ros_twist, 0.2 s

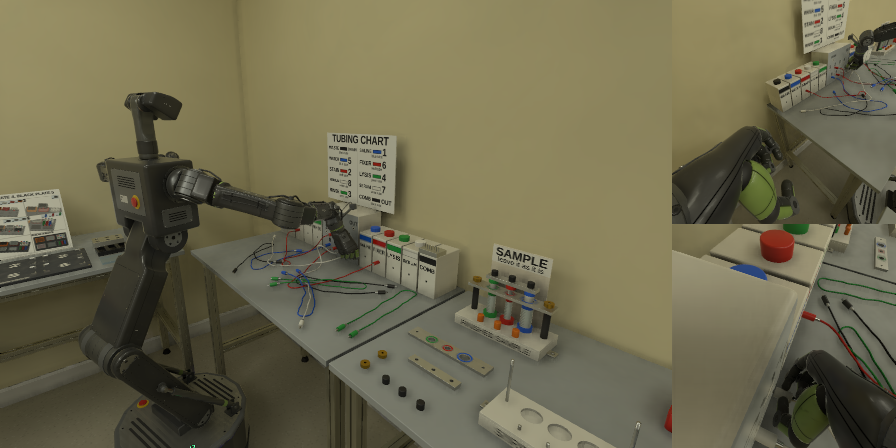R 541 -484 889, 47 27 -84, -23 -88 -42, 2, tips 17 34 107, 19 57 108, 7 45 62, -10 43 56, -22 42 51. L 423 376 1069, -25 -36 -90, -82 57 0, 17, tips 17 -25 106, 17 -70 108, 6 -43 74, -10 -41 66, -21 -39 60. Base. Camera -627 -1280 1445, 77 57 -28, 59 -80 -1

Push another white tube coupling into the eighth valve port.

right_twist: {linear: {x: 0.006, y: -0.001, z: -0.009}, angular: {x: 0.00, y: 0.00, z: 0.00}}
right_gripper: {position: 0.000}
right_thumb: {thumb_x: 0.000, thumb_y: 0.000, thumb_z: 0.000}
right_index: {index_x: 0.000, index_y: 0.000, index_z: 0.000}
right_middle: {middle_x: 0.000, middle_y: 0.000, middle_z: 0.000}
right_ring: {ring_x: 0.000, ring_y: 0.000, ring_z: 0.000}
right_little: {little_x: 0.000, little_y: 0.000, little_z: 0.000}
left_twist: {linear: {x: 0.000, y: 0.000, z: 0.000}, angular: {x: 0.00, y: 0.00, z: 0.00}}
left_gripper: {position: 0.017}
left_thumb: {thumb_x: 0.000, thumb_y: 0.000, thumb_z: 0.000}
left_index: {index_x: 0.000, index_y: 0.000, index_z: 0.000}
left_middle: {middle_x: 0.000, middle_y: 0.000, middle_z: 0.000}
left_ring: {ring_x: 0.000, ring_y: 0.000, ring_z: 0.000}
left_little: {little_x: 0.000, little_y: 0.000, little_z: 0.000}
cmd_vel: {linear: {x: 0.000, y: 0.000}, angular: {z: 0.00}}
